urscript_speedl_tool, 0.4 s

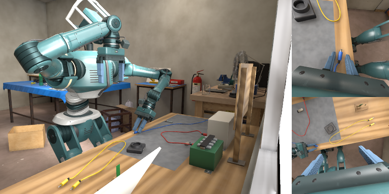R -134 71 818, 0 100 0, -52 0 -85, 110. L -40 356 1041, -42 82 -39, -68 0 74, 30. Base. Camera 375, 0 17 99, 100 -2 0

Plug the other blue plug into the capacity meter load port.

speedl(in_tool([0.000, 0.000, 0.000, 0.00, 0.00, 0.00]), a=5) # right
rq_move(0) # right
speedl(in_tool([-0.007, 0.001, 0.007, 0.00, 0.00, 0.01]), a=5) # left
rq_move(186) # left
set_base([0.000, 0.000, 0.000])
